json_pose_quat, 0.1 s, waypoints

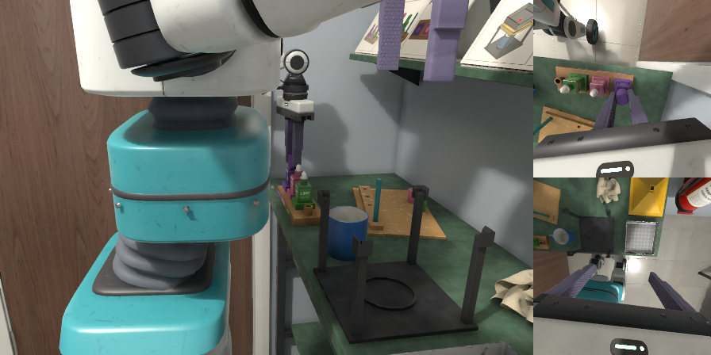R 277 -126 400, 0 0 -100, 0 -100 0, 128. L 241 533 106, 0 0 -100, -35 94 0, 27. Base. Camera 101 -575 427, 6 95 -32, 100 -6 1
{"right": {"position": [0.277, -0.126, 0.400], "rotation": [0.000, 1.000, 0.000, 0.000], "gripper": 0.128}, "left": {"position": [0.241, 0.533, 0.106], "rotation": [0.000, -0.176, 0.984, 0.002], "gripper": 0.027}, "base": [0.000, 0.000, 0.000]}

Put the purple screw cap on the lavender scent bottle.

{"right": {"position": [0.278, -0.126, 0.400]}, "left": {"position": [0.242, 0.533, 0.106], "rotation": [0.001, -0.179, 0.984, 0.002], "gripper": 0.037}}
